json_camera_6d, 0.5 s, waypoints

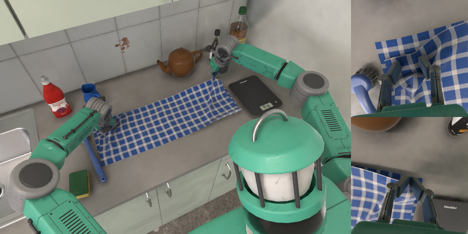R 181 -201 1181, -12 35 93, 91 -33 25, 3. L -293 44 1056, -12 32 94, 93 -31 22, 39. Base. Camera 884, 0 -60 -80
{"right": {"position": [0.181, -0.201, 1.181], "rotation": [-0.392, -0.876, 0.282, 0.912, -0.329, 0.247], "gripper": 0.003}, "left": {"position": [-0.293, 0.044, 1.056], "rotation": [-0.359, -0.898, 0.255, 0.926, -0.307, 0.221], "gripper": 0.039}, "base": [0.000, 0.000, 0.000]}

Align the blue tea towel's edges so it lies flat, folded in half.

{"right": {"position": [0.181, -0.201, 1.181], "rotation": [-0.392, -0.876, 0.282, 0.912, -0.329, 0.247], "gripper": 0.000}, "left": {"position": [-0.299, 0.044, 1.052], "rotation": [-0.357, -0.898, 0.258, 0.926, -0.303, 0.228], "gripper": 0.042}, "base": [0.000, 0.000, 0.000]}
